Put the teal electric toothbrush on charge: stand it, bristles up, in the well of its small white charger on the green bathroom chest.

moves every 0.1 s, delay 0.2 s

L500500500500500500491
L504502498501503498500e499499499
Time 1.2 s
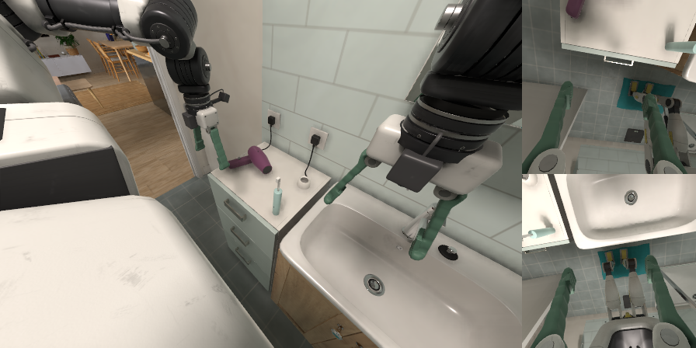C544 R545568286500600500571500430124e590484231 L459590358500600500572500430124e391498340

L510506495502507496483e498497497
L516510492502510494500e498496495
L522513491503514491491e497499496
L526514489504516490500
L527515487504516489490
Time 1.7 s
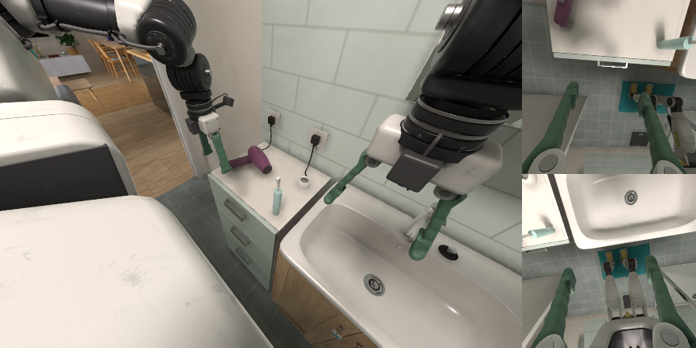C544 R545568286500600500571500430124e590484231 L464593356507600502563498422104e390496339

L527516486503516489500
L527515487504516489490
L528515488504516489500
L529516488504517489493
L528516490504517490500
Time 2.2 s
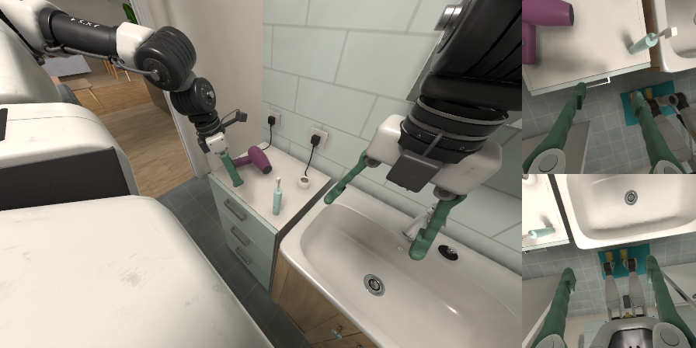C544 R545568286500600500571500430124e590484231 L480602349528596504533495406081e388505343

L527516492504516490500
L526515493503515490500
L524514495503513490500
L519511497503511492500
L513508499502508495500
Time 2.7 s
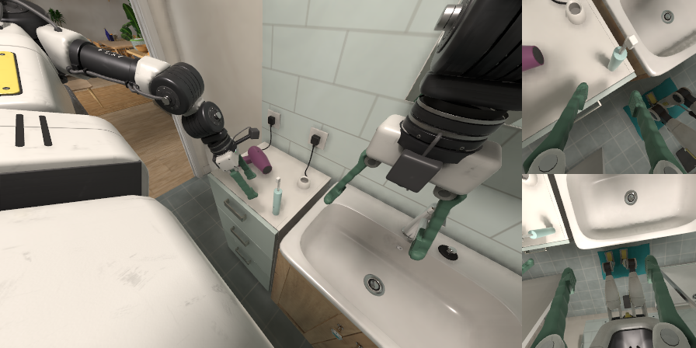C544 R545568286500600500571500430124e590484231 L494611344545589500504498400075e390513347

L508505499501505497500
hold
L500501500500500499500
hold
hold
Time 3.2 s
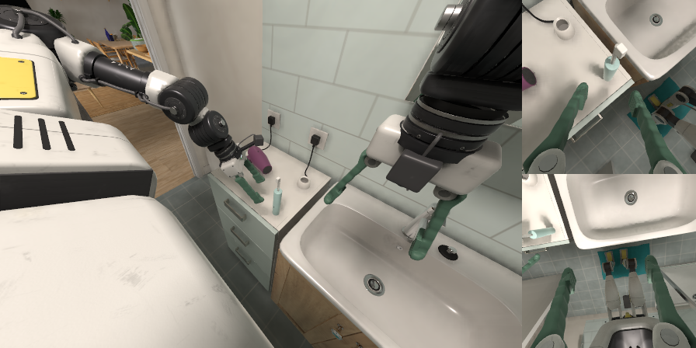C544 R545568286500600500571500430124e590484231 L498613344550587498496500400075e391515348

L505503500
L513509500
L521515500
L526520500
L527521499
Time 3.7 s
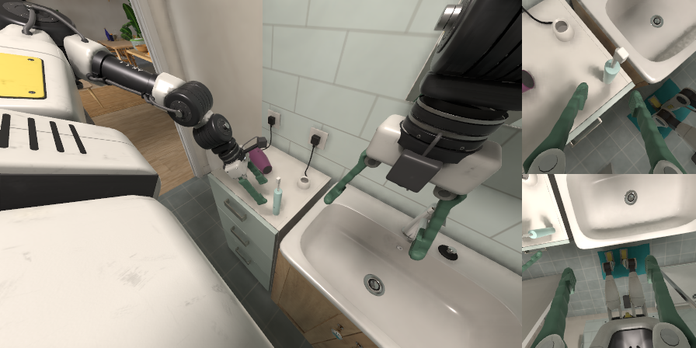C544 R545568286500600500571500430124e590484231 L503617344550587498496500400075e399512352

L525519498500500499475
L519514498
L513510499
L508505500
hold
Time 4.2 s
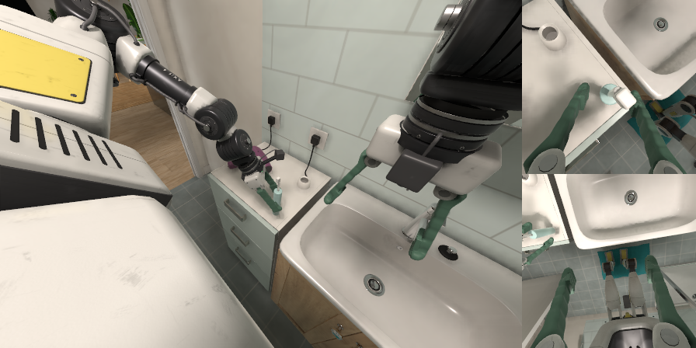C544 R545568286500600500571500430124e590484231 L514626343550587498496500400065e416511358

L501500500
L500501500500500500460
L500501500500500500460
L500500500500500500460
L499500500500500500471
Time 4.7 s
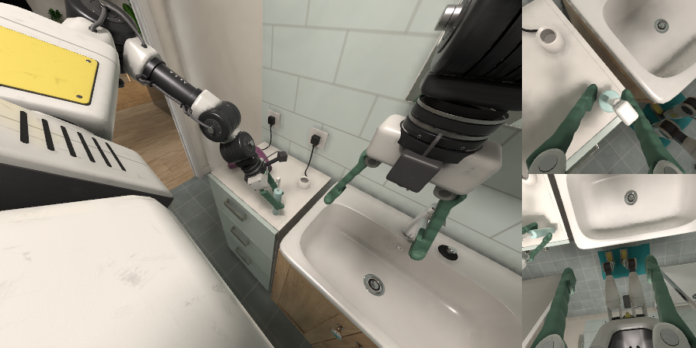C544 R545568286500600500571500430124e590484231 L516627343550587498496500400029e419512359

hold
hold
hold
hold
L502491502
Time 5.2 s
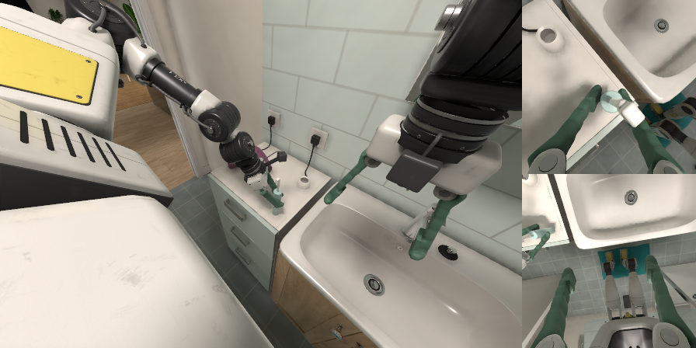C544 R545568286500600500571500430124e590484231 L516627343550587498496500400027e419512359

L505482506
L512475514
L520474522
L527478530499500501500
L531484534
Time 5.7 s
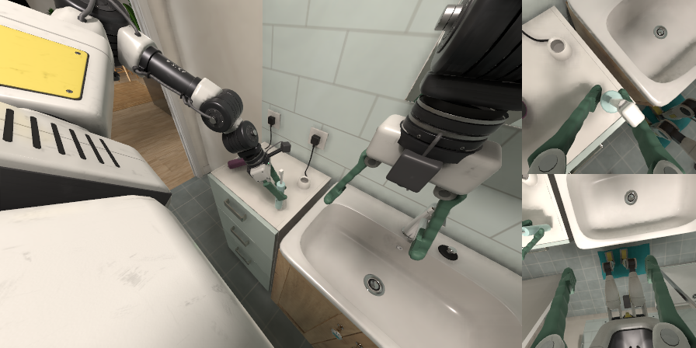C544 R545568286500600500571500430124e590484231 L519619348550586498496500400027e419508357

L533490535
L533494536
L532497536500500499500
L530500536
L528503533e527512504
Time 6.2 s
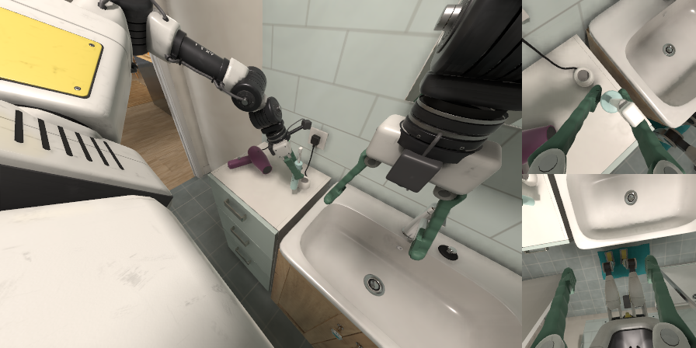C544 R545568286500600500571500430124e590484231 L537612368549587496495498400027e436503358

L524506528e521518506
L516509520e515517505
L510509513e511512503
L504507505
hold
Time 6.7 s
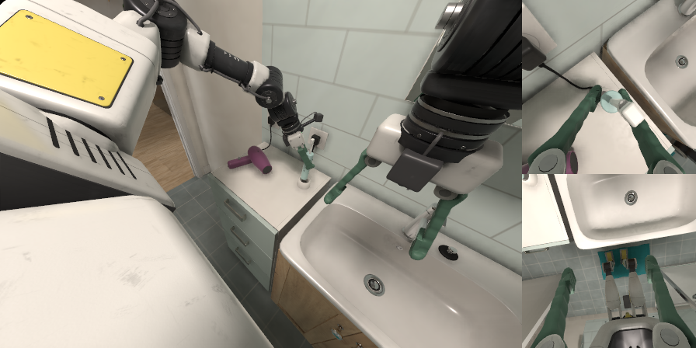C544 R545568286500600500571500430124e590484230 L548615380549587496495498400027e446509360

hold
hold
hold
L500502500
L501504499
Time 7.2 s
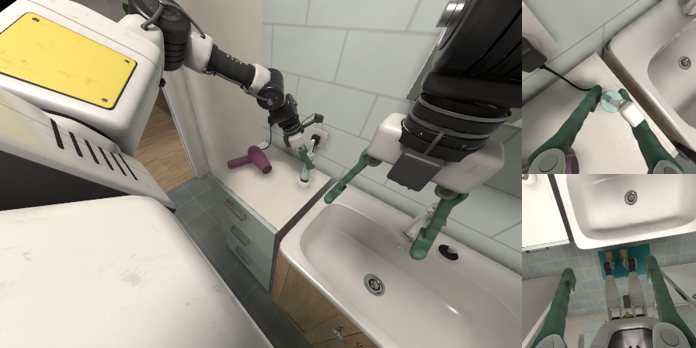C544 R545567286500600500571500430124e590484230 L549616381550587497496499400027e447511360

L501505498
L501505499
L500505500
L500505500
L500505500
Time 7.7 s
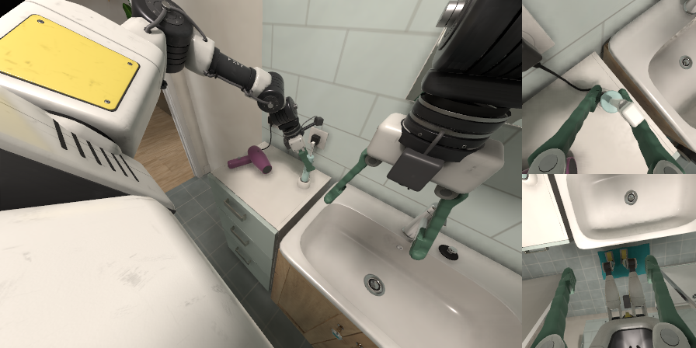C544 R545567286500600500571500430124e590484230 L549619381550587497495499400027e448512360

L500506500
L500506500
L500506499
L500505499e498507502
L500505500
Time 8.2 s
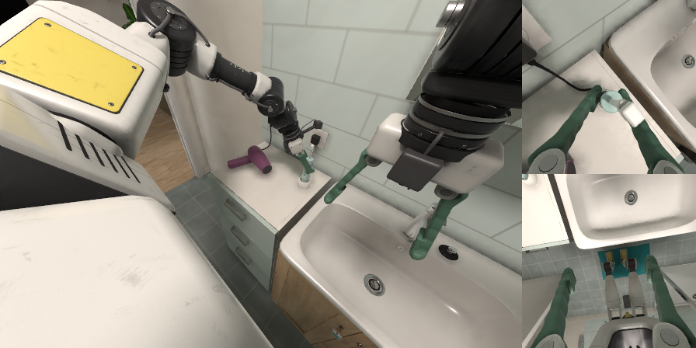C544 R545567286500600500571500430124e590484230 L549622381550587497496499400027e449514361

L499506500
L500505500
L500505500
L500506500e499507502
L500500500e500500500
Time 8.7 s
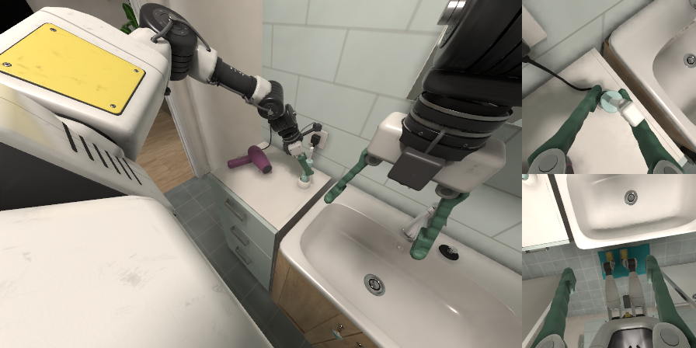C544 R545567286500600500571500430124e590484230 L549624381550587496495499400027e449516362

hold
hold
hold
hold
hold
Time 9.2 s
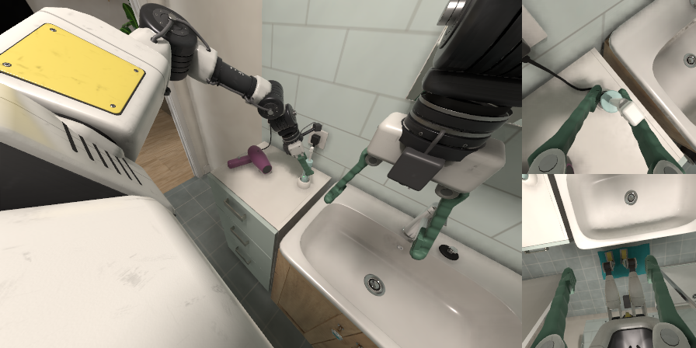C544 R545567286500600500571500430124e590484230 L549624381550587497495499400027e449516361

L500500500500500500531
hold
hold
hold
hold
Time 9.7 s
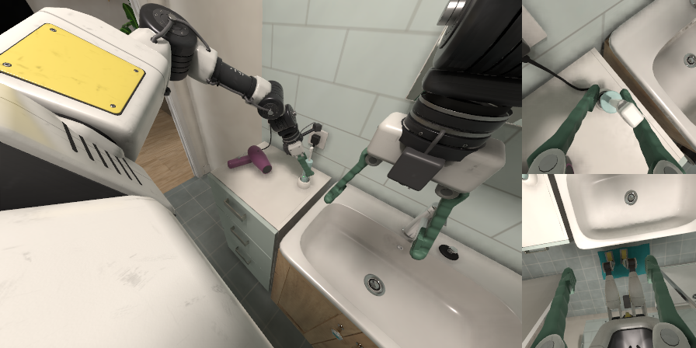C544 R545567286500600500571500430124e590484230 L549624381550587497496499400048e449516362

hold
L499500500499500500515
L494496500
L486491501500500500522
L477484501
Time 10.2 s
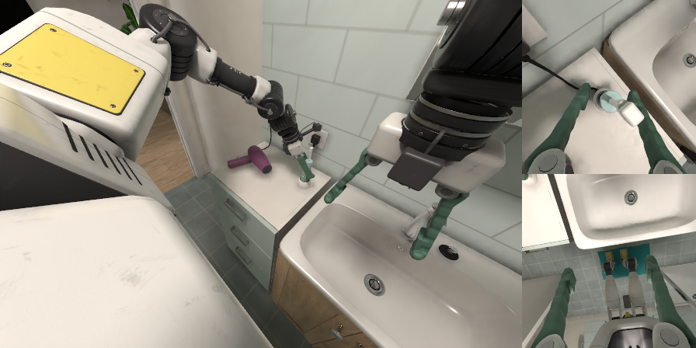C544 R545567286500600500571500430124e590484230 L549624381550587496496498400072e448516362

L470479501500500500519
L466476502
L466475502
L472479502
L479484503
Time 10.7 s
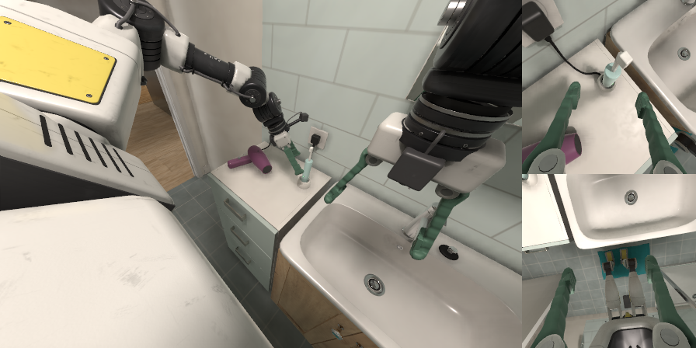C544 R545567286500600500571500430124e590484230 L533612381550586497496499400100e430509360

L488491502
hold
L500500500
hold
hold
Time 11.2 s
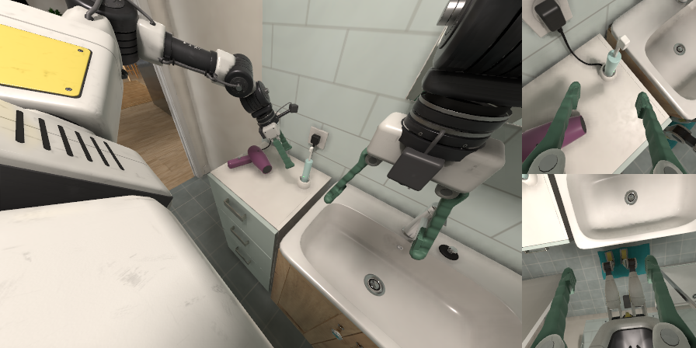C544 R544567286500600500571500430124e590484230 L527608382550587496496498400100e424508358

hold
hold
hold
hold
hold
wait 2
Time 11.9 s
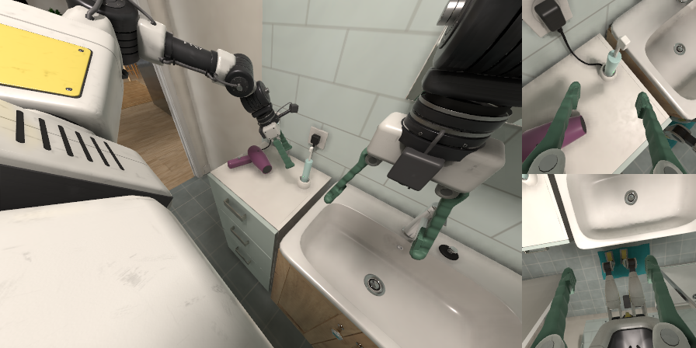C544 R545567286500600500571500430124e590484230 L527608382550587496496498400100e424507358

hold
hold
hold
hold
hold
hold
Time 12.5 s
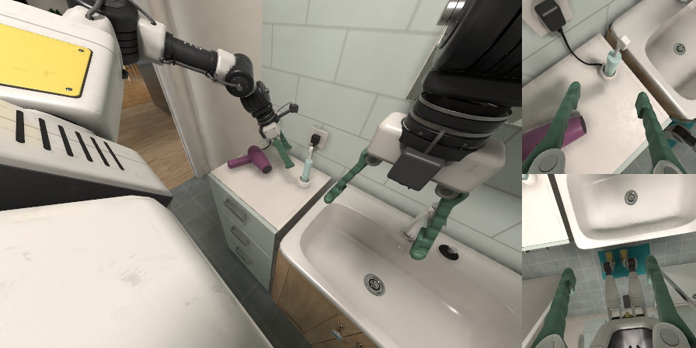C544 R545567286500600500571500430124e590484230 L527608382550587496496498400100e424507358

done
